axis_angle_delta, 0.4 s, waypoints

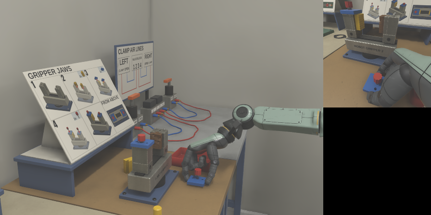R 511 -53 19, 19 52 -83, 94 -35 0, 31, tips 20 22 148, 19 89 150, 8 54 76, -13 52 67. Base. Camera 647 907 498, -2 -97 -25, -100 2 1

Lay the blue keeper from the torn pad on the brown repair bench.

position: 0.0 0.0 -0.2; rotation: -0.06 0.62 -0.79 0.8; gripper: 3.3; thumb: 0.0 -0.1 0.0; index: 0.0 0.1 0.0; middle: 0.0 -0.1 0.1; ring: 0.0 0.0 0.0
base: 0.0 0.0 0.0
